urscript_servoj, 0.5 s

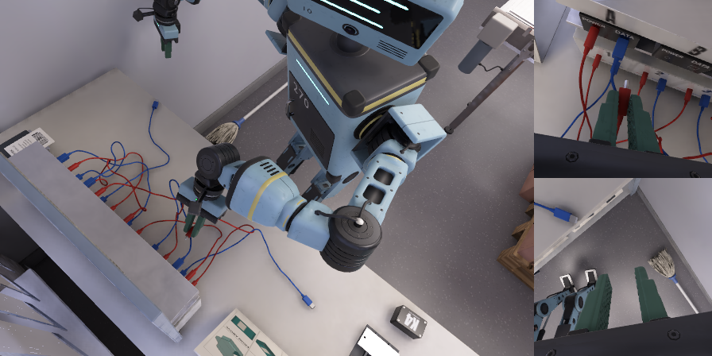R joints 129 87 -117 112 -92 83 -155, 383 -482 155, 9 0 -100, 0 -100 0, 27. L joints 119 34 -104 104 -109 87 -78, 545 201 219, 42 26 -87, 53 -85 0, 12. Torso joints 489. Base. Camera 622 493 1008, -34 -38 -86, -88 45 15
servoj([2.2442, 1.5221, -2.0340, 1.9613, -1.6105, 1.4449, -2.7019]) # right
rq_move(193) # right
servoj([2.0817, 0.5981, -1.8199, 1.8090, -1.8986, 1.5208, -1.3647]) # left
rq_move(228) # left
set_torso([0.489])
set_base([0.000, 0.000, 0.0000])

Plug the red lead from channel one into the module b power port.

servoj([2.2447, 1.5240, -2.0336, 1.9617, -1.6102, 1.4449, -2.7033]) # right
servoj([1.9861, 0.4796, -1.8269, 1.5934, -1.9523, 1.3807, -1.5292]) # left
rq_move(255) # left
set_base([0.000, 0.000, 0.0001])
